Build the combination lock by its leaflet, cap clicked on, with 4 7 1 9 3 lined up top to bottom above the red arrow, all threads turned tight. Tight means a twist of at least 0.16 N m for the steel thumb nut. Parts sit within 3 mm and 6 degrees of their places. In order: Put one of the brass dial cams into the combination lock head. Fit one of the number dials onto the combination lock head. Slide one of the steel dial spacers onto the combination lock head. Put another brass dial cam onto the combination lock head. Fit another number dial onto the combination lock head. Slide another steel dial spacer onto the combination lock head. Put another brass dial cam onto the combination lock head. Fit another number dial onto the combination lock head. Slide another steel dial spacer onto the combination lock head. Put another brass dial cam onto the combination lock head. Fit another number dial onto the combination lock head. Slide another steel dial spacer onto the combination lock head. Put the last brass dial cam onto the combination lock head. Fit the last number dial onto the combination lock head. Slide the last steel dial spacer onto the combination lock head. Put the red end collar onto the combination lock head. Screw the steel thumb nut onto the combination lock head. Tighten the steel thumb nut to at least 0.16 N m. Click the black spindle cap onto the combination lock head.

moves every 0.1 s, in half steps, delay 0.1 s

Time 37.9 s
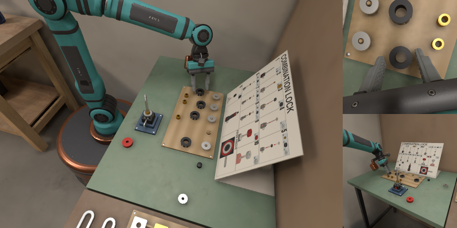C551 R533658413507591459401500483050

R497512501
R497524501
R497524501
hold
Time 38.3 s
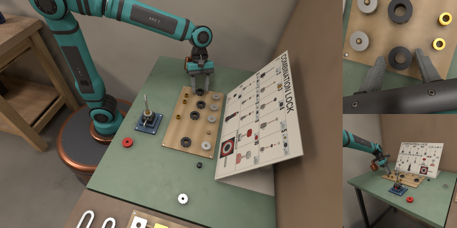C551 R533660413507591458401500483050

hold
hold
R498498499500500500482
hold
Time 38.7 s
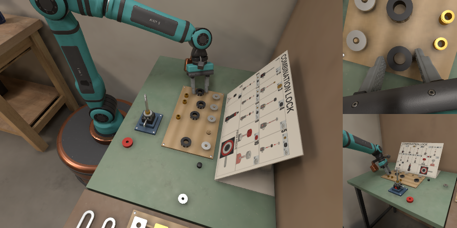C551 R533662413507591458401500483050

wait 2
R499496502
R499486502500500500493
R497470501
R495442497500502500500
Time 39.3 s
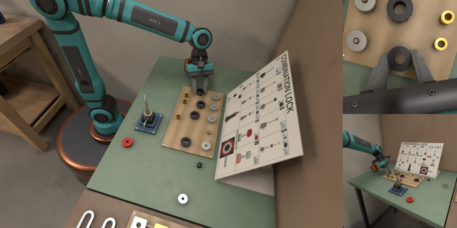C551 R533661413507591458401500483037

R488414492500506500500
R476390482500512500500
R461378472500518500500
R441380459498522499500
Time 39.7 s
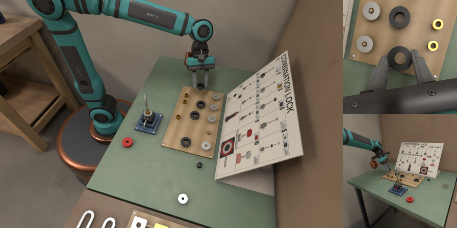C551 R532651412506591459401499486037

R427388448498524499500
R412400438498524499500
R403412433500524500500
R396426425499524502500
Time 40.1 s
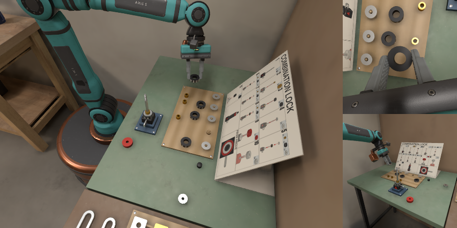C551 R522633405501591458400500497037

R391436422499526502500
R387448420499526502500
R384458418499526502500
R381470416499524502500
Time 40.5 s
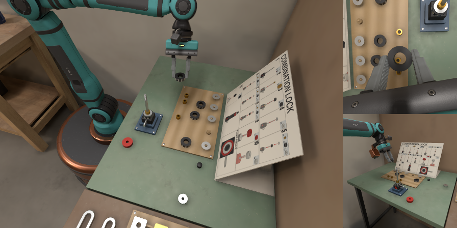C551 R506622393496591459401500511037

R381480416497524501500
R387492420497522501500
R396500428497518501500
R418506442499512502500
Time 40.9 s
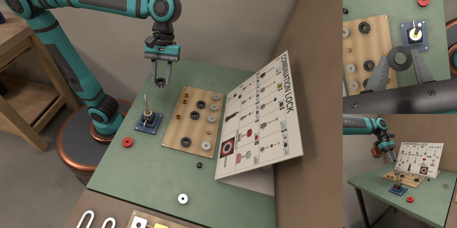C551 R488619380490591460403500523037

R441506459
R466506476500504500500
hold
hold
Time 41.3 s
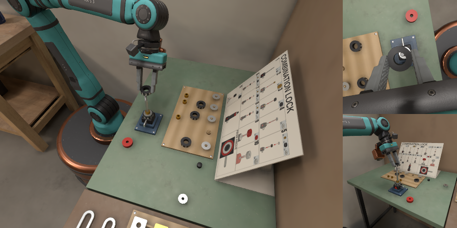C551 R477620372488591460404500528037

hold
hold
R497512501
R497528501
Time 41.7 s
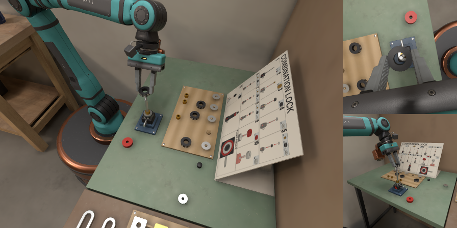C551 R477620371488591460404500529037

R497562501
R497590501
R497610501
R497612501
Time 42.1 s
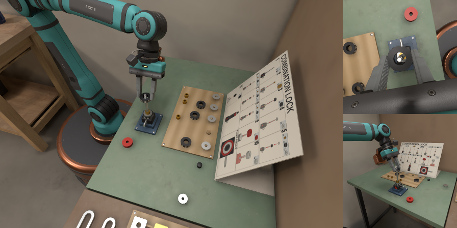C551 R477630371488591460404500529037

R497592501
R497566501
R497536501
R497516501
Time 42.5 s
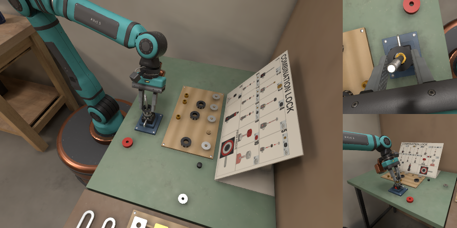C551 R477644371488591460404500529037

hold
hold
hold
R499506502
R499512502
